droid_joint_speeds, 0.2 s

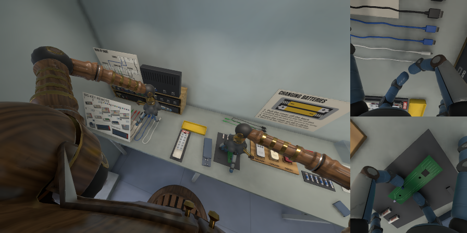R joints 55 70 -115 114 57 -83 -27, 547 -241 12, 1 -12 -99, -7 99 -12, 38, tips 0 -28 162, 135 0 166, -1 29 162, -138 0 164. L joints 57 99 -127 108 87 -52 -81, 595 382 78, -1 0 -100, 64 77 -1, 7, tips 0 13 163, 146 0 158, 0 -13 163, -146 0 158. Torso joints 400. Base. Head 20 52. Camera 108 27 837, 58 21 -79, 34 -94 0

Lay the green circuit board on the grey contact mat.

[0.06, 0.03, 0.05, 0.08, 0.04, 0.01, -0.02, 0.82, 0.000, 0.000, 0.000, 0.000, 0.000, 0.000, 0.000, 0.000, 0.000, 0.000, 0.000, 0.000, 0.00, 0.00, 0.00, 0.00, 0.00, 0.00, 0.00, 0.96, 0.000, 0.000, 0.000, 0.000, 0.000, 0.000, 0.000, 0.000, 0.000, 0.000, 0.000, 0.000, 0.000, 0.000, 0.000, 0.00, 0.00, 0.00]
